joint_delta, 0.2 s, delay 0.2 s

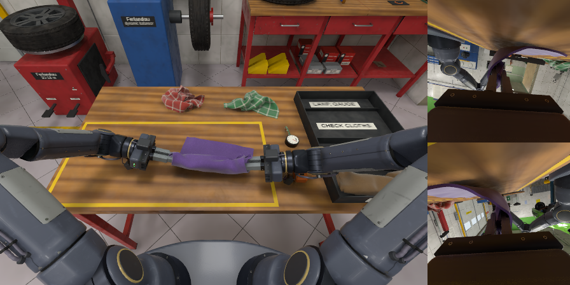R joints 29 33 12 122 60 60 33, 382 -85 74, 10 97 -24, -99 12 9, 9. L joints 36 39 18 105 40 72 47, 406 131 74, -10 -97 -24, 99 -8 -9, 8. Torso joints 430. Base. Head 0 52. Camera 48 0 616, 61 0 -79, 0 -100 0

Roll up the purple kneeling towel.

R479498472493504512668496 L472495462494516514657496 B500500500
